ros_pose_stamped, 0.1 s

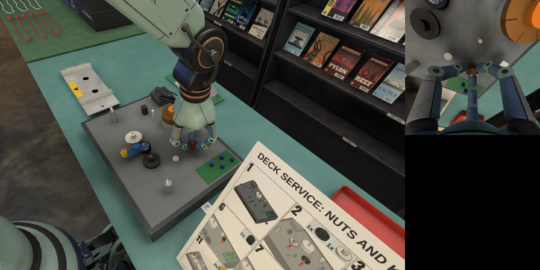R 374 -41 882, 0 0 -100, 100 -8 0, 18, tips 0 -19 145, 13 8 145, -14 8 145. Base. Camera 138 -286 1295, 49 45 -75, 72 -69 6
pose: {position: {x: 0.3741, y: -0.0409, z: 0.8821}, orientation: {x: -0.735, y: -0.678, z: 0.001, w: 0.000}}
gripper: {position: 0.0175}
thumb: {thumb_x: 0.0000, thumb_y: -0.0188, thumb_z: 0.1450}
index: {index_x: 0.0134, index_y: 0.0077, index_z: 0.1446}
middle: {middle_x: -0.0140, middle_y: 0.0079, middle_z: 0.1446}
base: {forward: 0.0000, left: 0.0000, turn_left: 0.000}

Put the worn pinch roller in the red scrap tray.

gripper: {position: 0.0147}
thumb: {thumb_x: 0.0000, thumb_y: -0.0181, thumb_z: 0.1446}
index: {index_x: 0.0121, index_y: 0.0073, index_z: 0.1447}
middle: {middle_x: -0.0127, middle_y: 0.0075, middle_z: 0.1447}
base: {forward: -0.0001, left: -0.0001, turn_left: 0.000}
